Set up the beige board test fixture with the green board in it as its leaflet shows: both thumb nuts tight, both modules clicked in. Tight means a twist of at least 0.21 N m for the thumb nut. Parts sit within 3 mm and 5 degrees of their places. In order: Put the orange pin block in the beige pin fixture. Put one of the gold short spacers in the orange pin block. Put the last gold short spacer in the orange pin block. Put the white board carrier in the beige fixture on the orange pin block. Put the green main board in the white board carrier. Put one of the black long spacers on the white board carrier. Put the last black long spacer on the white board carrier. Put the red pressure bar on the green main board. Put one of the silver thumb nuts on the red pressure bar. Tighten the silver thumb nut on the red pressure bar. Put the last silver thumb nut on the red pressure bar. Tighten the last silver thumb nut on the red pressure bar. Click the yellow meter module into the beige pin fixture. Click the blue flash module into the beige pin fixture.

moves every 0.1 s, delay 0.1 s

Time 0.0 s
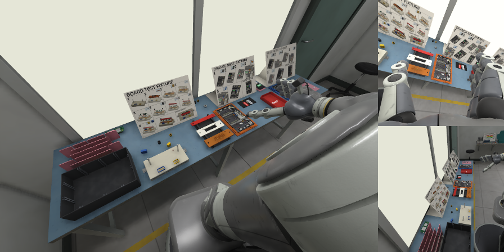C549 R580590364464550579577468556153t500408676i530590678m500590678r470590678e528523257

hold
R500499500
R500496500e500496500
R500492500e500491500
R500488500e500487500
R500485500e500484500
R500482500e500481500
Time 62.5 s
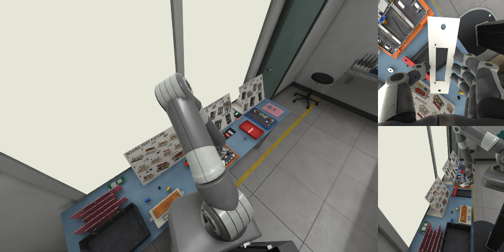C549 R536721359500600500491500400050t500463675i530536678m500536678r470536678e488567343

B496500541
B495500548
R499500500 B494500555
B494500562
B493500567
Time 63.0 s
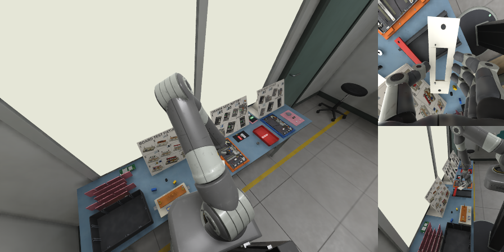C549 R536721359500600500491500400050t500463675i530536678m500536678r470536678e488566343

B492499571
B492499576
B492499579
R500500500500499500500 B491499580
R500500500 B491499580
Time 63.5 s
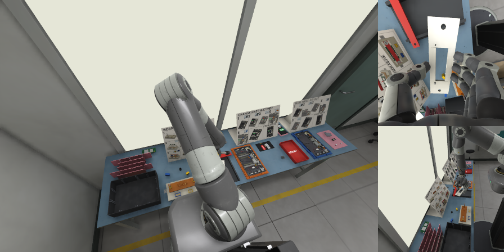C549 R536721359500600500491500400050t500463675i530536678m500536678r470536678e488566343

B491499579
B491499578
B492500575
B493500570
B493500566
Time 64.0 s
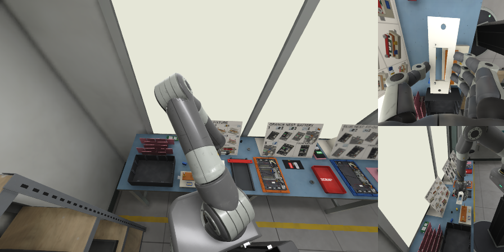C549 R536721359500600500492500400050t500463675i530536678m500536678r470536678e488566343

B493500561
B494500553
B495500546
B496500538
R501500500 B497500529
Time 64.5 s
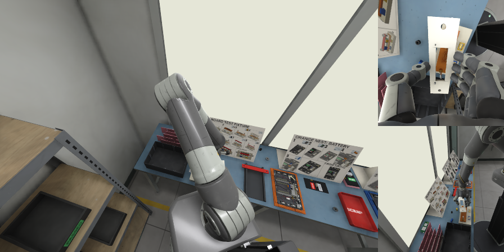C549 R536721359500600500492500400050t500463675i530536678m500536678r470536678e488566343

B498500519
B498500510
R501500500500501500500
hold
hold
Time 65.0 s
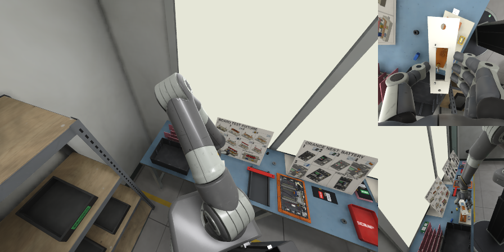C549 R536721359500600500492500400050t500463675i530536678m500536678r470536678e488567343

hold
R503505497500505500500 B500500500
R507511493500511500500
R510516492500515500500
R510519492501517500500
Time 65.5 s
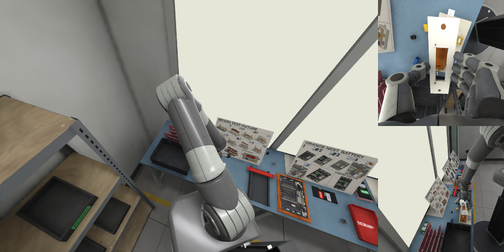C549 R538724357500600500480500402050t500463675i530536678m500536678r470536678e488569346

R506518494501512500500
R503515497500505500500
R501509499
hold
hold
